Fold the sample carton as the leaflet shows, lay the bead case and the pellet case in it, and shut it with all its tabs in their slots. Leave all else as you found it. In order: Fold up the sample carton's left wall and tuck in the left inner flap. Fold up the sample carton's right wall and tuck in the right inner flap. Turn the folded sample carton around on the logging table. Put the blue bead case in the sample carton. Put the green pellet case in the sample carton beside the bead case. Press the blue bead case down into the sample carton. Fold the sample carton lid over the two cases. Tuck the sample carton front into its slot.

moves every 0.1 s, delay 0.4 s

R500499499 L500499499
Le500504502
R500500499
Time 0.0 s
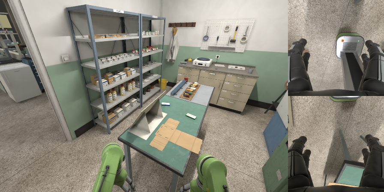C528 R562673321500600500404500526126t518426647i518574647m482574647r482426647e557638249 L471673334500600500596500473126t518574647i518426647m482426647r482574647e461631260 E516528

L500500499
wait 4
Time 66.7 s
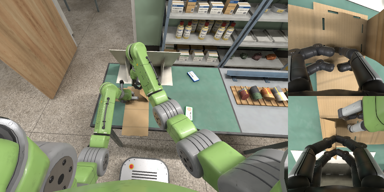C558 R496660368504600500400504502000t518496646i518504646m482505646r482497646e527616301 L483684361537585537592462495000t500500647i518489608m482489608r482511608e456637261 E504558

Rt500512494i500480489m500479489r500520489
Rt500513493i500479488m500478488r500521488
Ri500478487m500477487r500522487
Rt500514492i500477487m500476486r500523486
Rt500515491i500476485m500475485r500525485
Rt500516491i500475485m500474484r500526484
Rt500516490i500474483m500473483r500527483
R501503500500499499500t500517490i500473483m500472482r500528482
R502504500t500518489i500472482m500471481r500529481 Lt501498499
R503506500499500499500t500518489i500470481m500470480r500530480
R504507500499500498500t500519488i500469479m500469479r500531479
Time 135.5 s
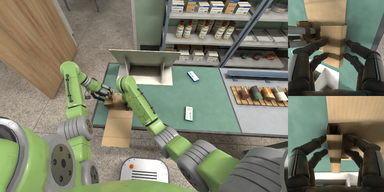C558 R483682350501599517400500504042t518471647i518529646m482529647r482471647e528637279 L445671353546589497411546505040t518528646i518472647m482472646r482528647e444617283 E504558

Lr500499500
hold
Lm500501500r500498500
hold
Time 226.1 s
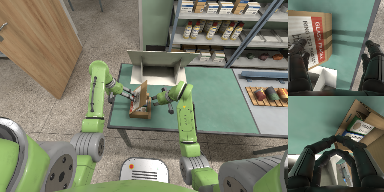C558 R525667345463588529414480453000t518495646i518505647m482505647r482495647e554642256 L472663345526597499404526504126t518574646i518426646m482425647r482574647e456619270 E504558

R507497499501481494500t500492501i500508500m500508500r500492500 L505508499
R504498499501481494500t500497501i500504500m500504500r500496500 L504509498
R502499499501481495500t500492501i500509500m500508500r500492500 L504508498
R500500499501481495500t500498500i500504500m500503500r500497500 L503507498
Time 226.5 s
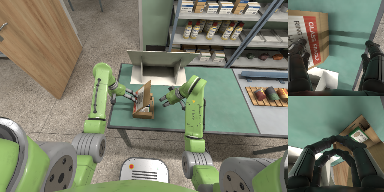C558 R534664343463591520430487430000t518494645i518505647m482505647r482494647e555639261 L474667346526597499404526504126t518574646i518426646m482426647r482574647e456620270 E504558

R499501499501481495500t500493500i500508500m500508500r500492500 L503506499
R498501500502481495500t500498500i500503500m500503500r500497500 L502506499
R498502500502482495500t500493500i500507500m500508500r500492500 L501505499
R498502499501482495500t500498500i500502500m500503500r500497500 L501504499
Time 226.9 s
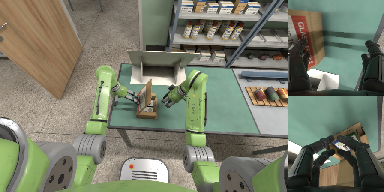C558 R536664343466593512451493413008t518488646i518512647m482511646r482488646e555635265 L476671345526597499404526504126t518574646i518426646m482426647r482574647e457622269 E504558

R497501500501481494500t500493500i500507500m500508500r500492500 L501503499
R497500500502482495500t500489500i500511500m500511500r500489500
R498500500501489497500t500484500i500516500m500516500r500484500
Rt500482500i500519500m500518500r500482500 L500500499
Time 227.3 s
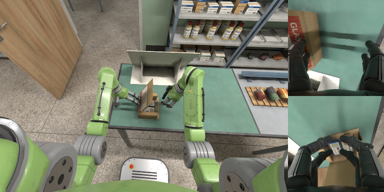C558 R535665343471595505477498403020t518482646i518518647m482518646r482482646e554632268 L477673345526597499404526504126t518574646i518426646m482426647r482574647e457623269 E504558

Rt500482500i500519500m500519500r500481500 Li500500501m500499500
Rt500482500i500519500m500519500r500481500
Rt500487500i500515500m500515500r500486500
Rt500492500m500509500
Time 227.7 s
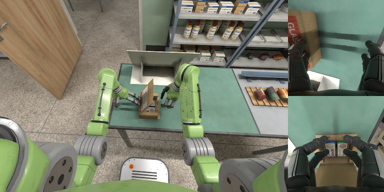C558 R534665343476597500498499400045t518469647i518530647m482530647r482470647e553629270 L477674345526597499404526504126t518574646i518426646m482426647r482574647e457623269 E504558

hold
Rt500501500i500499500m500499500r500500499
R500501499501500501500t500496500i500504500m500504500r500495500 L499498500m500501500
R500502499501501502500t500493500i500506500m500507500r500493500 L498495500i500500499
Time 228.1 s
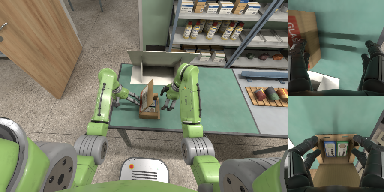C558 R534665343476597500497500400086t518449647i518551647m482551647r482449647e553629270 L477674345526597499404526504126t518574646i518426647m482426647r482574647e457623269 E504558

R500504499500501503500 L498493500
R501507499500501504500 L500493500500500499500
R501509499500500505500 L503493499500500498500m500499500
R500511499501500506500 L503493499500500498500t500499500i500501500m500501500r500499500
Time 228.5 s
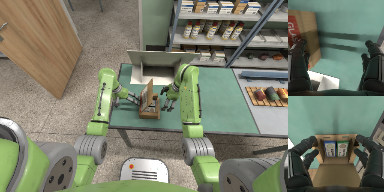C558 R534666343474597501497500400095t518444647i518555647m482555647r482445647e553630269 L476673345526597499404526504126t518574646i518426647m482426647r482574647e457623269 E504558

R500511499501500507500 L503494499t500493500i500507500m500506500r500493500
R499511499500500507500 L503494499500500498500t500487500i500512500m500512500r500488500
R499510499500500506500 L504494499t500488500i500512500m500511499r500489499
R499511499501500506500 L503494499499500498500t500491500i500511500m500511499r500490499
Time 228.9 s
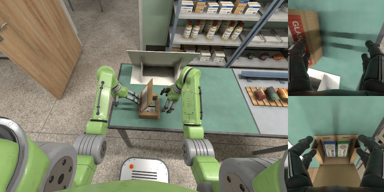C558 R534670343468595501496500400102t518441647i518558647m482559647r482441647e554633269 L477670346528596499404528504126t518574646i518426646m482426647r482574647e456622269 E504558

R499511499501500506500 L504493498t500494500i500512500m500511500r500490500
R499510499501500506500 L506493498500500498500t500496500i500512500m500512500r500488500
R499508499501501505500 L508494498t500495500i500512500m500513500r500488500
R499507499501501505500 L509493498t500494500i500512500m500512500r500489500
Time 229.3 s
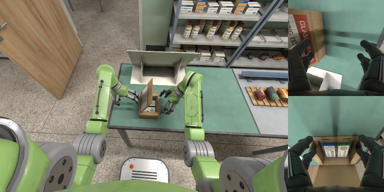C558 R533675343459591501496500400102t518441647i518558647m482559647r482441647e555636268 L479668346530595499405530504105t518560646i518440647m482440646r482561647e456621270 E504558

R498506499500500505500 L510493498500501499500t500492500i500512500m500512500r500488500
R498505499500500504500 L510493498500501498500t500491500i500512500m500512500r500488500
R499504499 L510494499t500491500i500505500m500505500r500490500
R499503499501500502500 L509494499t500491500i500505500m500505500r500495500
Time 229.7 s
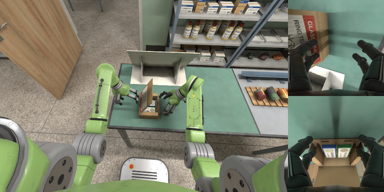C558 R533679343451587502496500400102t518441647i518558647m482559647r482441647e556638266 L482665345532595499405532504084t518554647i518454647m482454646r482547647e457619270 E504558

R499502499 L509494498t500491500r500497500
R500501499 L509494498500500499500t500499500m500502500r500498500
R500501499 L509496498t500492499i500514497m500514497r500486497
R500500499 L509497498t500497500i500501500m500501500r500499500
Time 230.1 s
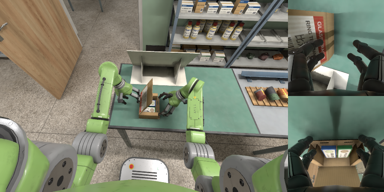C558 R532681343448585502496500400102t518441647i518558647m482559647r482441647e557639266 L486663345533594498406533505064t518543647i518464647m482463646r482536647e458618270 E504558

L507498498t500495500
L504498499
hold
hold
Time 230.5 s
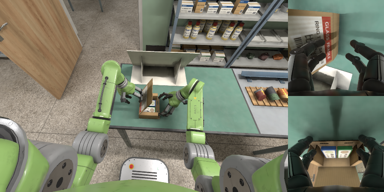C558 R532681343447585502496500400102t518441647i518558647m482559647r482441647e557639266 L490661345534594498406534505047t518535646i518472645m482472645r482528645e458618270 E504558

L500500499i500499500
L503500499
L505501499
L505502499
L504502499
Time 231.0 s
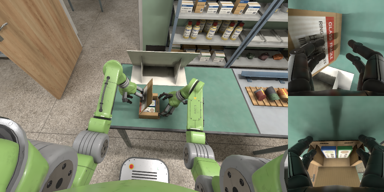C558 R532681343447585502496500400102t518441647i518558647m482559647r482441647e557639266 L491661345534594498406534505051t518534646i518467647m482466646r482534647e459617271 E504558

L504502499
L505503499m500499500
L505504499
L505504499
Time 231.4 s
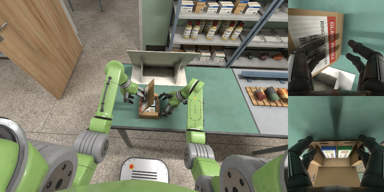C558 R532681343447585502496500400102t518441647i518558647m482559647r482441647e557639266 L493661345534594498406534505052t518534646i518466647m482467646r482534647e459618271 E504558

L505504498
L505504498i500499500
L504505498
L504505499m500498501
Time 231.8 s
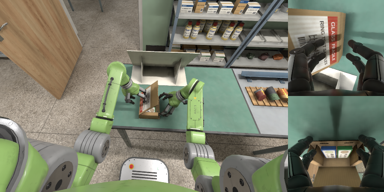C558 R532681343447585502496500400102t518441647i518558647m482559647r482441647e557639266 L495663345534594498406534505052t518534646i518467647m482467646r482534647e460618271 E504558

L504505499
L504505499
L503505499
Rr500499500 L503504499
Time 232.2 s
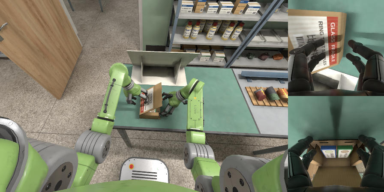C558 R532681343447585502496500400102t518441647i518558647m482559647r482441647e557639266 L497665345534594498406534505052t518534646i518466646m482466646r482534647e460619271 E504558

L502503499
L501502499
hold
L500501499
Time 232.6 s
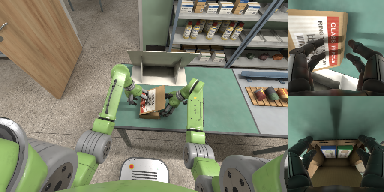C558 R532681343447585503496500400102t518441647i518558647m482559647r482441647e557639266 L498666345534594498406534505052t518534646i518466646m482466647r482534647e460620271 E504558

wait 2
R506499499
R512499498
R519498497 L501502499
R524496497499500498500 L502503499m500498500
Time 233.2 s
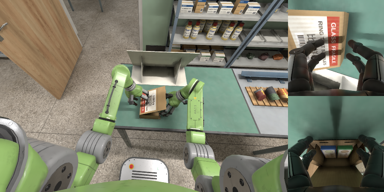C558 R532681343447585503496500400102t518441647i518558647m482559647r482441647e557639266 L499667345534594499406534505052t518534646i518466646m482466647r482534647e460620271 E504558

R524492498499500496500 L502504499
R522489499500500495500 L502504499
R519486498500500494500 L502505499
R515483498499500494500 L502505499
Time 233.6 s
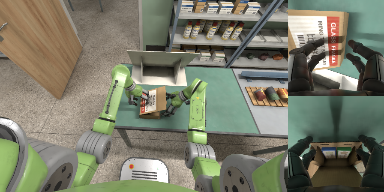C558 R538680343447585502496500400102t518441647i518558647m482559647r482441647e558638266 L499667345534594499406534505052t518534646i518466647m482466647r482534647e461621271 E504558

R510481499499499493500e501496507 L502505499e501500501
R506481500499499493500 L501505499i500501500e500504500
R501481500500500493500 L501506499
R496483500500500493500 L501505499m500499501
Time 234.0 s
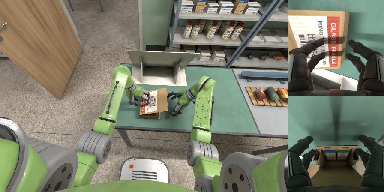C558 R547676342454589503496500400102t518441647i518558647m482559647r482441647e560635268 L500669345534594498406535505052t518534646i518466646m482466646r482534647e461621271 E504558

R491486499499500493500 L501505498
R488489500499500493500e493486501 L500504498e500502500
R486494500499500494500 L500503498
R486498501500500495500 L500502498
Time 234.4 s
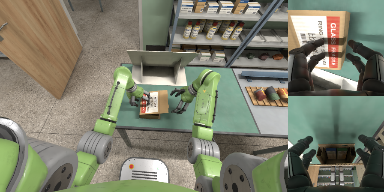C558 R550668342463593502496501400102t518441647i518558647m482559647r482441647e559632269 L500671345534594498406534505053t518534646i518466646m482465646r482534647e461622271 E504558

R488504500500500496500
R491506500500500497500
R494506499 Lm500501500
R497504499
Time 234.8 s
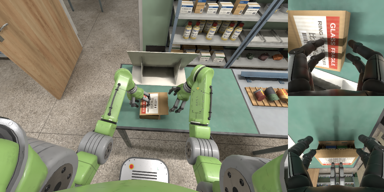C558 R545666343472596501496500400102t518441647i518558647m482559647r482441647e556630269 L501673345535594499406535505052t518534646i518466646m482465647r482534647e461624271 E504558

R499502500
hold
L500501499i500500501
Lm500501500
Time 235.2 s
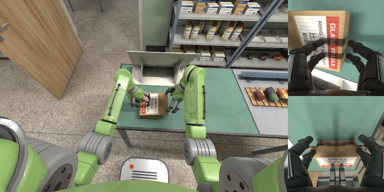C558 R541668343476597501496500400102t518441647i518558647m482559647r482440647e555631269 L501673344535594499406535505052t518534646i518466646m482465647r482534647e461624271 E504558

hold
hold
R499502498
R498504497
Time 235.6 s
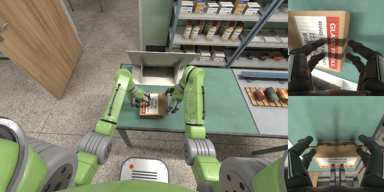C558 R541668343476597501496500400102t518441647i518558647m482560647r482440647e555631269 L501673344534594498406534505052t518534646i518466647m482465647r482534647e461624271 E504558

R498506497 Li500499500
R499507498
R500507499 L501499499
R500506499r500501500 L502499499
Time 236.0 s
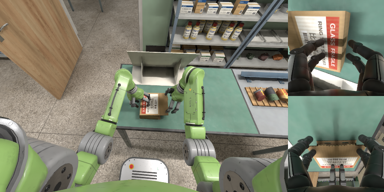C558 R541669343476597501496500400102t518441647i518558647m482560647r482440647e555632269 L500673344534594498406534505052t518534646i518466647m482466647r482534647e461624271 E504558

R500506499m500499500 L502499499i500501500
R500507499 L502499499
R500507499 L503499499
R500507499 L503500499
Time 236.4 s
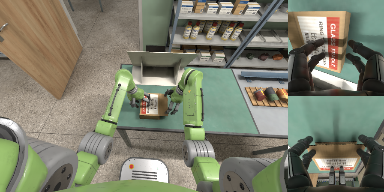C558 R541672342476597501496500400102t518441647i518558647m482560647r482440647e555633268 L501674344534594498406534505053t518534646i518465647m482466647r482534647e461624271 E504558

R500508499m500499500 L503500499
R499509499
R499509499 L501499500
R497509499m500498500
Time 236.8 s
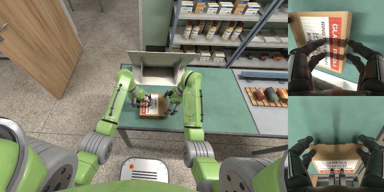C558 R541675343475597501496500400102t518441647i518558647m482560647r482440646e555635268 L502674344534594498406534505052t518534646i518466647m482466647r482534647e461624271 E504558

R497510499
R496510499
R495508499
R495507499r500502501
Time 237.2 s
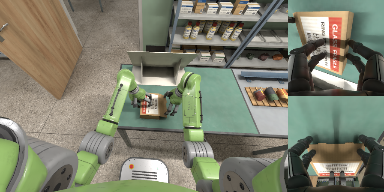C558 R540678343475597501496500400102t518441647i518558647m482560646r482441646e554636268 L503673345534594498406534505052t518534646i518466647m482466647r482534647e461624272 E504558

R495506499m500497501
R496504498
R496503498
hold
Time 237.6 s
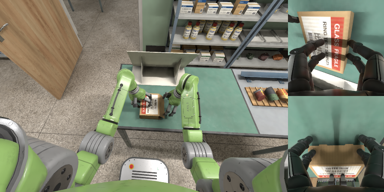C558 R539680343475597501496500400102t518441647i518558647m482560646r482440646e554637267 L503673344534594498406534505052t518534647i518466647m482466647r482535647e461624271 E504558

Rm500498501
Lr500499499
Rr500503500 Lt501499500r500498499
hold
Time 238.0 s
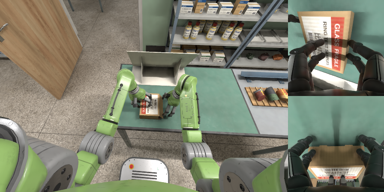C558 R538681343475597501496500400102t518441647i518558647m482559646r482440647e554637267 L503673344534594498406534505052t518534647i518466647m482466647r482535647e461624271 E504558

R498502499500500499500
R497501499500500495500 Lt500499500
R496501499500500492500r500502501 Lr500498500
R495501498499500490500
R495501498499500489500
R495500499500500491500
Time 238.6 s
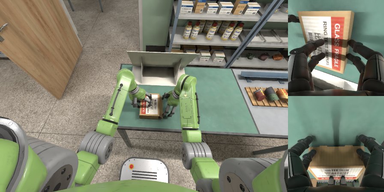C558 R538682343478598501496500400102t518441647i518558647m482559647r482441646e553637267 L503673344534594498406534505052t519534647i518466647m482466647r482534646e461624271 E504558

R495500499500500494500
R496499499r500501500
R497497500m500499500 Lt499498500r500498501
R497496500
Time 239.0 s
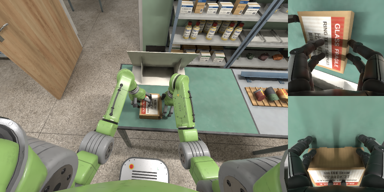C558 R537682343492600500496500400102t518440647i518558647m482558647r482441647e551636268 L503673344534594498406534505053t519534647i518466647m482466647r482534646e461624271 E504558

R497495500m500500501
R497494499m500501500 Lr500496500
R497495499r500499500
R496496499
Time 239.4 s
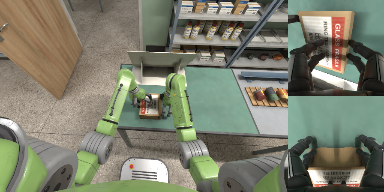C558 R536681343495600500496500400102t518440647i518558647m482558647r482442647e550635268 L503673344534594498406534505053t518535647i518466647m482466647r482535647e461624271 E504558

Lt500497499r500496499
R496499499
R495500499r500499500
R495500499 Lt501496500
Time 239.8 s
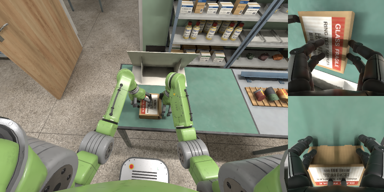C558 R535680343495600500495500400102t518440647i518558647m482558647r482442647e550635268 L502673344534594498406534505053t518535647i518466647m482466647r482535647e461624271 E504558

Rm500501500r500498500
R497499499m500502499 Lr500495500
Rr500498499 Lr500495499
Lt500496499
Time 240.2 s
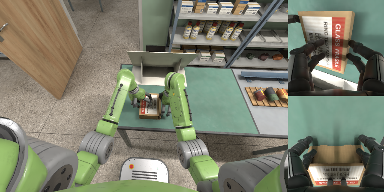C558 R535680343495600500495500400102t518441647i518558647m482558647r482442647e550635268 L502673344534594498406534505053t518535646i518466647m482466647r482535647e461624271 E504558

hold
R497499500500500500500 Lr500495499
R497498500500500497500
R496498499500500495500m500502500
R496497499500500494500 Lt500496500r500495500
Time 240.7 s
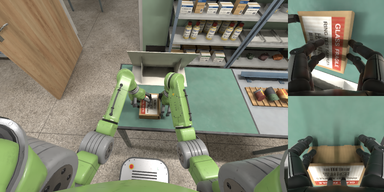C558 R534680343495600500496500400102t518441647i518558647m482559646r482441646e550635268 L502673344534594498406534505052t519534647i518466647m482466647r482535646e461624271 E504558

R496496499500500495500r500497500
R497496499500500497500
R497496499
R497496499 Lt499495499r500494499
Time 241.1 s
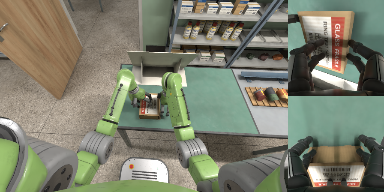C558 R534680343502600500496500400102t518441647i518558647m482559646r482441646e549634269 L502673344534594498406534505052t519534646i518466647m482466647r482534646e461624271 E504558

R497496500500500502500
R497497500500500503500
R497498500500500504500
R497498499500500505500m500503500
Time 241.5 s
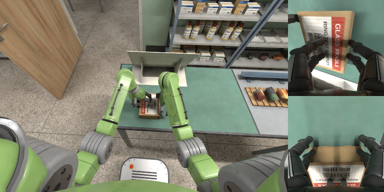C558 R534679343505600500496500400102t518441647i518558647m482559647r482441647e548634269 L502673344534594498406534505052t519534647i518466647m482466647r482535647e461624271 E504558

R497499499500500505500
R497500499501500505500
R497499499501500505500m500503499
R497499498500500505500m500502499 Lt501496499
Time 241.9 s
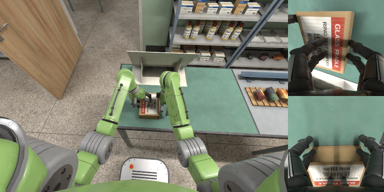C558 R533678343500600500496500400102t518441647i518558647m482559647r482441647e549634269 L502673344534594498406534505052t518534647i518466647m482466647r482534646e461624271 E504558

Lr500494499
R498498499500500502500
Rm500503499 Lt500495499i500500499
Lr500493500
